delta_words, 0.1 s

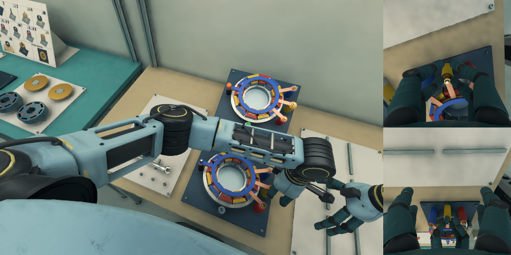R 378 544 97, -24 97 10, -38 0 -92, 112, tips 19 -66 132, 19 66 131, -19 66 131, -19 -66 131. L 265 562 139, 6 100 -5, -65 0 -76, 8, tips 18 12 131, 19 -12 131, -19 -13 132, -19 14 132. Base. Camera 1531, 0 83 55, 100 0 0

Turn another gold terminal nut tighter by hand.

R right 0t500500500i500500500m500500500r500499500 L left 3 near 3 cw 14 open 1t500501500i500500500m500504499r500495498 B500500500
